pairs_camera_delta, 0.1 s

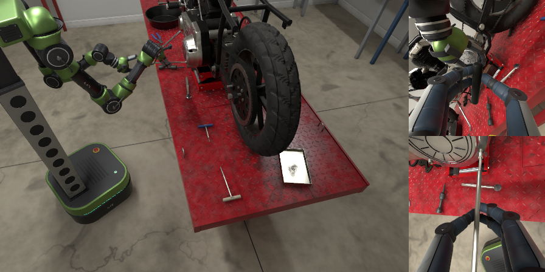R -215 -425 1586, 33 31 89, 34 84 -41, 0, tips 0 -4 145, 12 8 147, -12 7 146. L -339 -408 1528, 95 -13 28, -1 89 46, 11, tips 0 15 144, 12 -13 145, -12 -13 146. Base. Camera 1906, 2 -65 -76

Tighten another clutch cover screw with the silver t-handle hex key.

R: position x=+0 y=-1 z=-1 rotation rx=+0.0 ry=+0.1 rz=-0.1 thumb thumb_x=+0 thumb_y=+2 thumb_z=-1 index index_x=+0 index_y=-3 index_z=-2 middle middle_x=+0 middle_y=+0 middle_z=+0 | L: position x=+0 y=+1 z=+1 rotation rx=+6.2 ry=-0.5 rz=+1.3 grip=-11 thumb thumb_x=+0 thumb_y=-17 thumb_z=-7 index index_x=+0 index_y=+17 index_z=-8 middle middle_x=+0 middle_y=+15 middle_z=-6 | base forward=+0 left=+0 turn_left=+0.0
